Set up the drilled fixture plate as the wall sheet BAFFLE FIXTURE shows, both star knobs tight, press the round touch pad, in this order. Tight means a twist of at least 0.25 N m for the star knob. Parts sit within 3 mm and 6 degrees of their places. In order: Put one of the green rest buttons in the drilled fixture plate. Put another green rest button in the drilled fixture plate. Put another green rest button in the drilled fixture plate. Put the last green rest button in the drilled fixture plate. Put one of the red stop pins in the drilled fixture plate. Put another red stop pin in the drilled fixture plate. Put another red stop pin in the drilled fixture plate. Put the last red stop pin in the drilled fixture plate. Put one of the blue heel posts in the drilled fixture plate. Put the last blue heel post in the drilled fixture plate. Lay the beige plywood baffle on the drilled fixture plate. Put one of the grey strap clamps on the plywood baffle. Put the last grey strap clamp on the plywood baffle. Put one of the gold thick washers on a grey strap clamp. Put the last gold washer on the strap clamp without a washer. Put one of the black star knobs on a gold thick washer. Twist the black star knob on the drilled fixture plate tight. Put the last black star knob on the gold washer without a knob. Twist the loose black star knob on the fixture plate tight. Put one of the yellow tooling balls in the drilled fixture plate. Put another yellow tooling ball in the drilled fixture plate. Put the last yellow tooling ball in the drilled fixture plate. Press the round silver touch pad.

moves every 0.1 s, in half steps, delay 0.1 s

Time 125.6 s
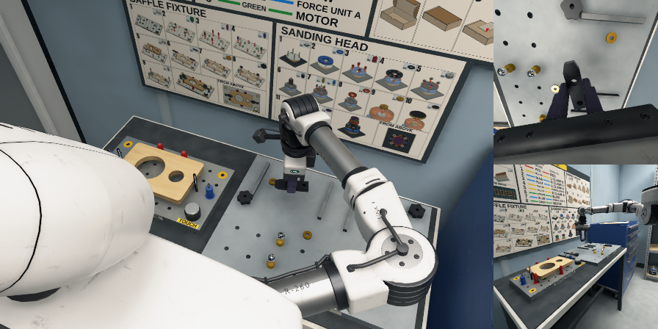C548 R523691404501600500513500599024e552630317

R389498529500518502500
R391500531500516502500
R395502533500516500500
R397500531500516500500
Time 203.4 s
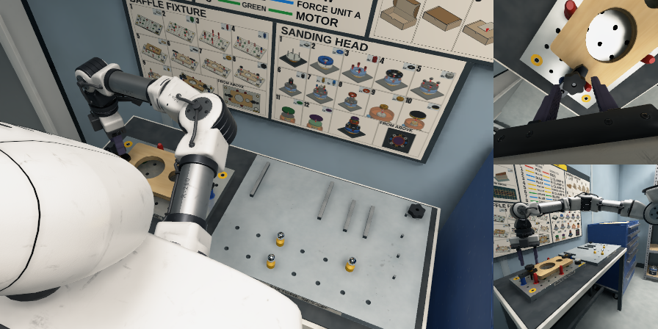C548 R411696444499600500553500415050e482624387

R597468477500468500505
R609482477500466500500
R611492479500464500500
R609498479498462498500
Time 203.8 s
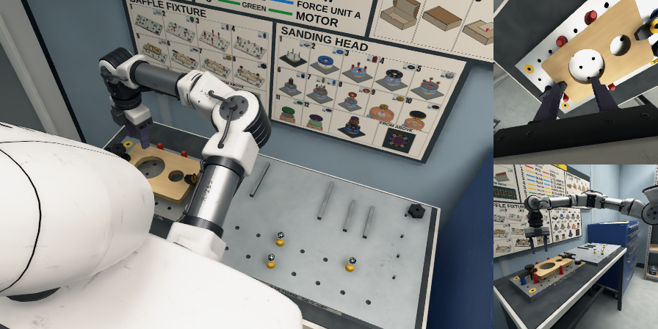C548 R431687439499600501571501430050e499619380

R607500477498462498500
R605500475500464500497
R605500475500464500500
R605498477500462500500
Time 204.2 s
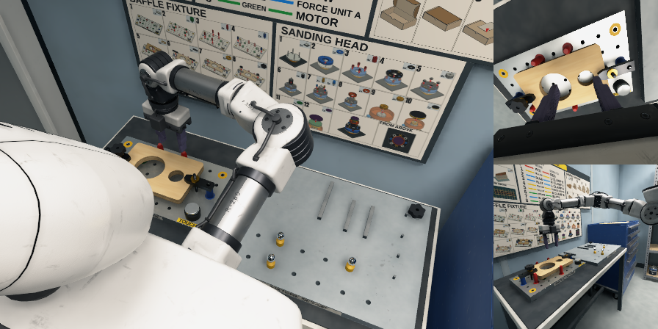C548 R453686434500600500587500452055e517619370

R603498479498462500507
R601500479498462500500
R599502479500462498500
R597502479500462498500
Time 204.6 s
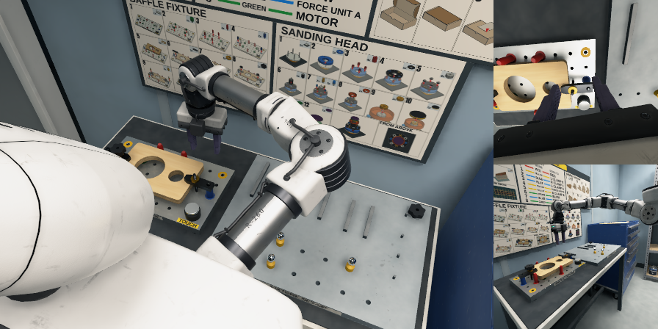C548 R473686430499600500597501474052e530620358

R595502479500462500500
R595500477500462500500
R595500477500462500500
R593502477500464500500
